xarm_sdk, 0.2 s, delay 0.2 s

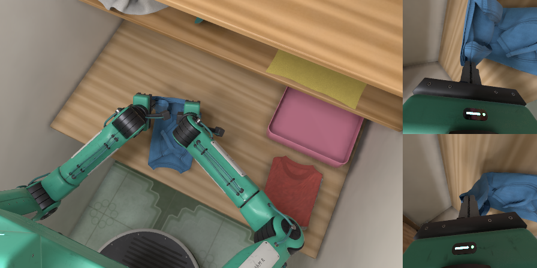R 653 -5 174, 62 26 -74, -71 -21 -67, 2. L 618 134 174, 66 11 -74, -72 -20 -67, 2. Base. Camera 209 -263 1265, 32 17 -93, 41 -91 -2
right.set_servo_cartesian([653.1, -5.0, 174.4, -137.7, 3.1, -70.9])
right.set_gripper_position(19)
left.set_servo_cartesian([618.1, 134.0, 173.8, -138.1, -3.0, -77.0])
left.set_gripper_position(19)
base.move(0.0, 0.0, 0.0)

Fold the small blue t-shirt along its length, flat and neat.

right.set_servo_cartesian([685.3, 7.9, 174.3, -137.9, 3.1, -70.4])
right.set_gripper_position(12)
left.set_servo_cartesian([649.4, 146.0, 173.1, -138.1, -3.0, -76.8])
base.move(-30.0, -4.9, -0.6)
